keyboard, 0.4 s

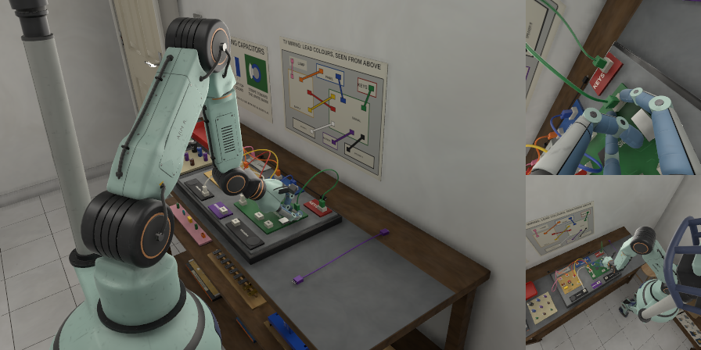R 37 700 1045, 64 67 38, -52 74 -44, 32, tips 0 28 100, 20 8 146, -21 8 144. Base. Camera 758, -4 49 87, 100 8 0

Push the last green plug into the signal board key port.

> r3 x1 thumb 0 1 1 index -3 5 1 middle 3 1 2
